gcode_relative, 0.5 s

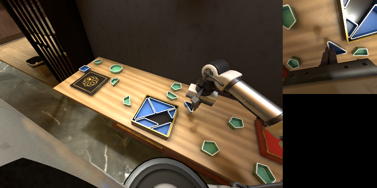R 654 -33 87, 0 0 -100, 4 100 0, 2. Base. Head 28 48. Camera 239 37 558, 59 31 -74, 47 -88 0

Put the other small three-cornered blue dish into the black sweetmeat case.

G91 G1 X-42.9 Y57.8 Z2.0 A0.1 B0.3 C19.6 S0.5
